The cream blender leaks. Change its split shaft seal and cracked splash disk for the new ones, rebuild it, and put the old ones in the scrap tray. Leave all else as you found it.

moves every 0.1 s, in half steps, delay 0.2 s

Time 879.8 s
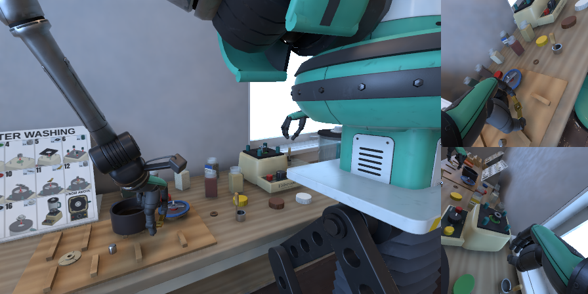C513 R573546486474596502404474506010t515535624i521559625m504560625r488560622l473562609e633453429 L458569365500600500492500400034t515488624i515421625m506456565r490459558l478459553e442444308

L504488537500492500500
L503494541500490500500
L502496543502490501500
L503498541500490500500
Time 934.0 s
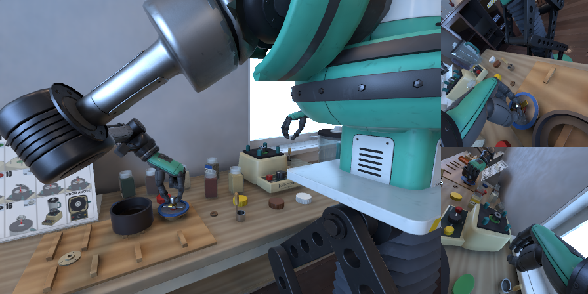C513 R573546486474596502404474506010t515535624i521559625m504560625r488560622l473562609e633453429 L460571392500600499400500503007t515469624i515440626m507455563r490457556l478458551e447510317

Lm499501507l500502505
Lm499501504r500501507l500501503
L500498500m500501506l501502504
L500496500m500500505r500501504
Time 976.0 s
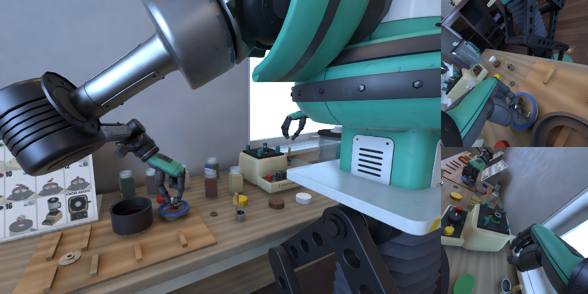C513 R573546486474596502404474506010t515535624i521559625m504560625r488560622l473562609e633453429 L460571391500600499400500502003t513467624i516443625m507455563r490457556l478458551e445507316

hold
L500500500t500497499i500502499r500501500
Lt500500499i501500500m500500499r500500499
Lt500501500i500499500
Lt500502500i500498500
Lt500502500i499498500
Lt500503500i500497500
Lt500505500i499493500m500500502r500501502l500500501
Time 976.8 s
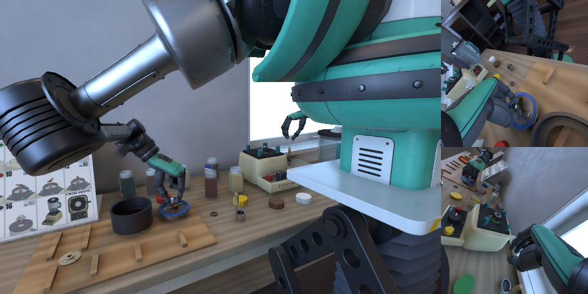C513 R573546486474596502404474506010t515535624i521559625m504560625r488560622l473562609e633453429 L460571391500600499400500502006t513469624i516441625m507455564r490457557l478458552e445507316

Lt501504500i499493500m500503504r500502504l501503503
Lm500501507r500503504l501503504
Lt501501501m500500504r500501506l500501502
L500498500t501501501m500500502l500500502
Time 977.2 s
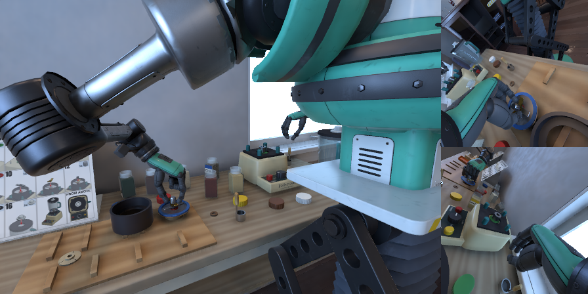C513 R573546486474596502404474506010t515535624i521559625m504560625r488560622l473562609e633453429 L460571391500600499400500502013t514474624i515433625m507457567r490459560l478460554e445507316

L500494500i500499500m499500502
L500492500500498500500r500500502l501500502
L500492500500490500500m500500502
L500494500500478500500m500500502l500500502
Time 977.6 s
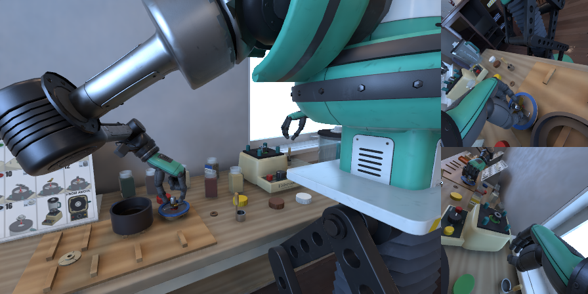C513 R573546486474596502404474506010t515535624i521559625m504560625r488560622l473562609e633453429 L460571391500600499400500502015t515475625i515432625m506457571r490460565l478461557e445506316

L498494499500464500500m500500502l500500502
L498496499499454502500
L500498500500448500500m500499502
L502500501500448500500m500499501
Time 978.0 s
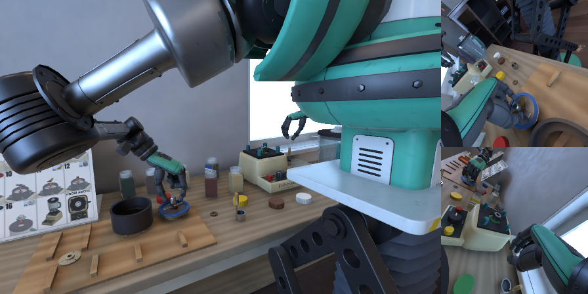C513 R573546486474596502404474506010t515535624i521559625m504560625r488560622l473562609e633453429 L460570391500600499401500484016t515475625i515431625m506457573r490460566l478461559e444504310

L500500500502446501500
L500500500502446501500
L501498498502446501500
L501500498500448500500
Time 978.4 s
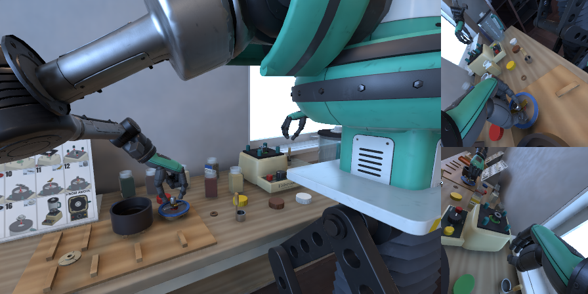C513 R573546486474596502404474506010t515535624i521559625m504560625r488560622l473562609e633453429 L460569391500600499414499449016t515475625i515431625m506456574r490460566l479461559e442497302

L500500500500448500500
L500500500500446500500
L500500500502446501500
L502500501502446501500
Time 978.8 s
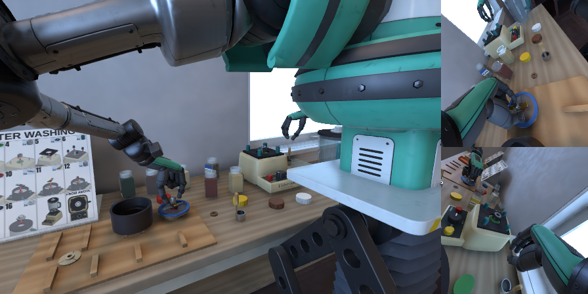C513 R573546486474596502404474506010t515535624i521559625m504560625r488560622l473562609e633453429 L460570391500600499439499421016t515475625i515431625m506456574r490460566l479461559e441488298

L502500501500446500500
L503500499500446500500
L501498498500446500500
L500498500500446500500
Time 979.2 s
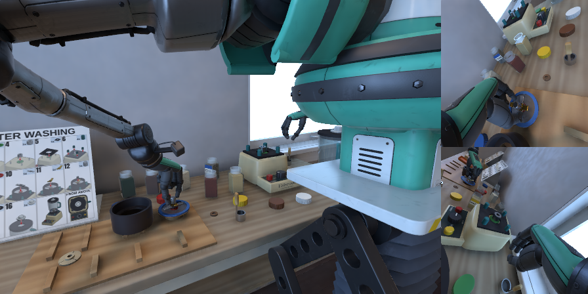C513 R573546486474596502404474506010t515535624i521559625m504560625r488560622l473562609e633453429 L461570392500600499472499404016t515475625i515431625m506456574r490460566l479461559e440481296

L499498502500446500500
L501500503502446501500
L499498502502446501500
L500498500502446501500
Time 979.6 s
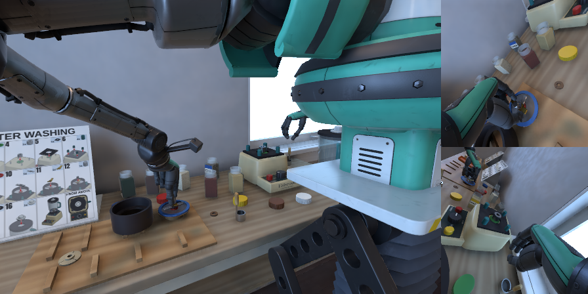C513 R573546486474596502404474506010t515535624i521559625m504560625r488560622l473562609e633453429 L461570392500600499514499401016t515475625i515431625m506456574r490460566l479461559e441483296

L500498500502446501500
L502500501500446500500e515562503
L500502500499446502500e520568506
L502502501499446502500
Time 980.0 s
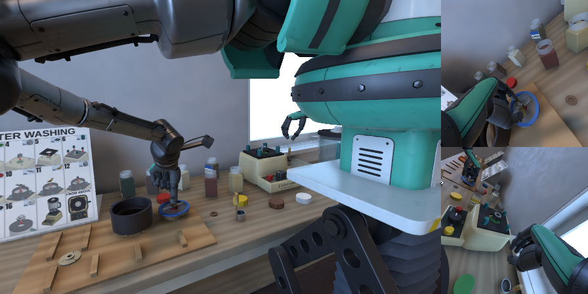C513 R573546486474596502404474506010t515535624i521559625m504560625r488560622l473562609e633453428 L461569392500600500545500411016t515475625i515431625m506456574r490460566l479461559e443492295

L502498501499446502500
L501502498498446499500
L500500500500448500500
L502502501499448502500
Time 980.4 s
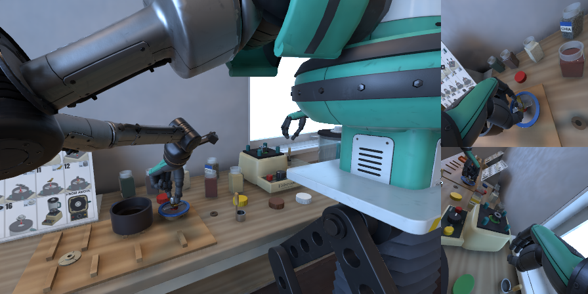C513 R573546486474596502404474506010t515535624i521559625m504560625r488560622l473562609e633453429 L461569392500600500575500434016t515475625i515431625m506456574r490460566l479461559e448507298

L503502499499446502500
L503502499497448501500
L500502500498450499500
L500502500500458500500
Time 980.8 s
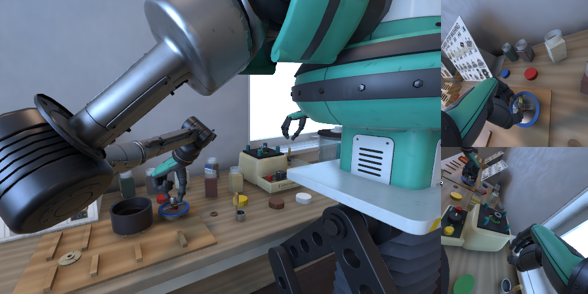C513 R573546486474596502404474506010t515535624i521559625m504560625r488560622l473562609e633453429 L461569392500600500594500466016t515475625i515431625m506456574r490460566l479461559e456520304

L500502500499468502500e518524527
L502500501499482502500
hold
hold
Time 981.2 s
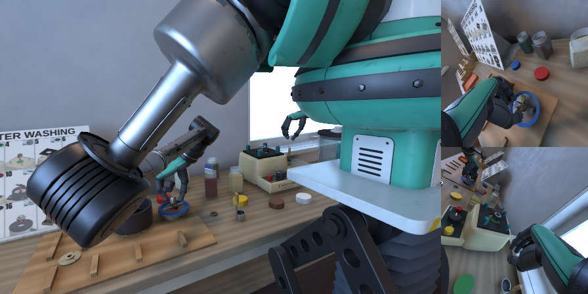C513 R573546486474596502404474506010t515535624i521559625m504560625r488560622l473562609e633453429 L461570392500600500600500493016t515475625i515431625m506456574r490460566l479461559e460525309

hold
L499500502
L495500504
hold
hold
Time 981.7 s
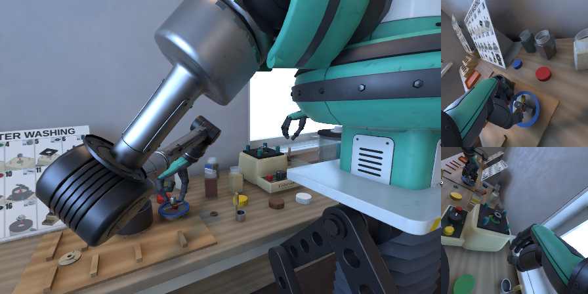C513 R573546486474596502404474506010t515535624i521559625m504560625r488560622l473562609e633453429 L461570393500600500600500494016t515475625i515431625m506456574r490460566l479461559e460526310

hold
Lt500496500i500502500
L500500500t500494500i500504500
Lt500494500
Lt500495500i500504500
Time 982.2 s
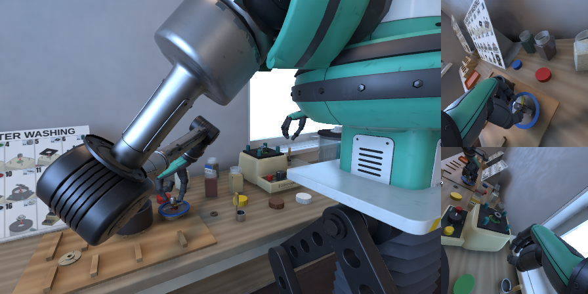C513 R573546486474596502404474506010t515535624i521559625m504560625r488560622l473562609e633453429 L460570393500600500600500494013t515473625i515432625m506456574r490460566l479461559e460526310

Lt500495500i500504500
Lt500500499i500504500
L500500500t500500499i500504500
Li500504500
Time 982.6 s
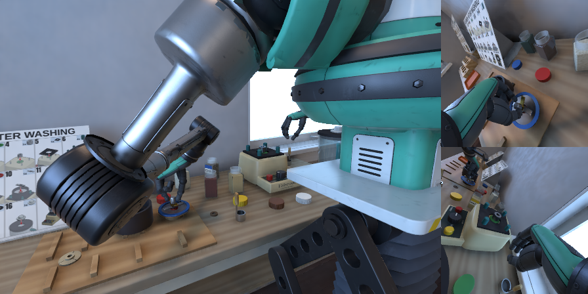C513 R573546486474596502404474506010t515535624i521559625m504560625r488560622l473562609e633453429 L461570393500600500600500494006t515467625i516437625m506456574r490460566l479461559e460526310

Lt500498500i500502500
L500502500t501493499i501506498m500500499r500500498l500500499
Lt501488497i502510496m500500497r500500497l501500497
L501502498t501487496i502511496r500500497
Lt501487496i502512496m500500497r500500497l501499497
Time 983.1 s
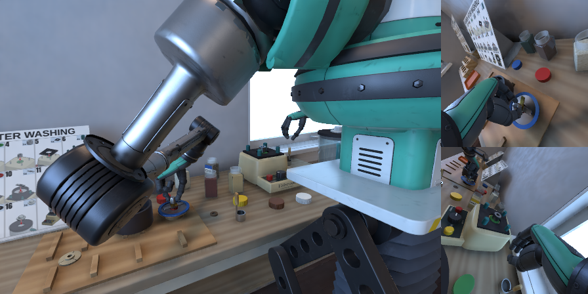C513 R573546486474596502404474506010t515535624i521559625m504560625r488560622l473562609e633453429 L460570393500600500600500494004t515467624i516440625m506456573r490460564l479461558e460526310

Lm500500497r500500497
L500502500m500500497r500500497l500500498
Lm500500497r500500497l500500498
hold
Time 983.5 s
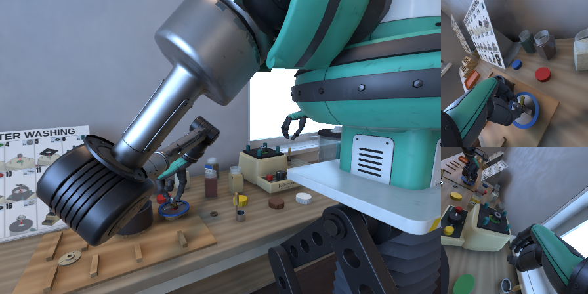C513 R573546486474596502404474506010t515535624i521559625m504560625r488560622l473562609e633453429 L461570393500600500600500494003t515466624i516440625m506456569r490460560l479460555e460526310

L500500500m500500497r500499497l500499498
hold
Lm500500497l500499498
Lt501492498i500507498m500500497r500499499
L500502500500506500500t501495499i500504499m500499498r500498499
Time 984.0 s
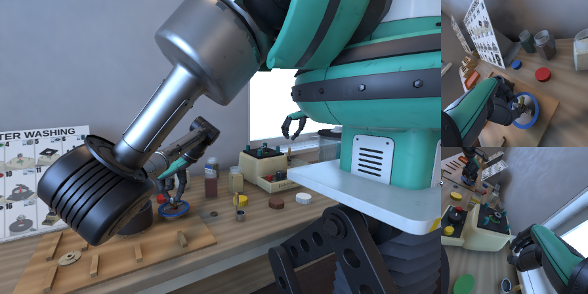C513 R573546486474596502404474506010t515535624i521559625m504560625r488560622l473562609e633453429 L461570393500600500600500494003t515466624i516440625m507456565r490459557l479459552e460526310

L500502500500514500500m500500501r500498500l500500501
L501500498500526500500t501494498i501505498r500499501
L501500498500534500500t501492498i501507498
L498502499498542499500i501508498m500499500
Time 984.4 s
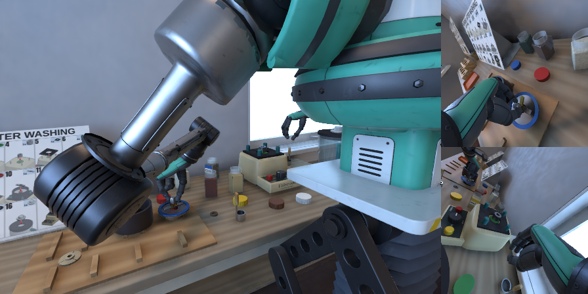C513 R573546486474596502404474506010t515535624i521559625m504560625r488560622l473562609e633453429 L461570393500600500599500488004t515466624i516439625m507456564r490457557l478459552e459524308

L498500499501544498500t500494498i501507498r500500499
L498500499501546498500t499492498i501508498m500499499l500500499
L501500498500546500500t499491497i501509497
L500500500500546500500t500489497i502510497m500500499l500499499
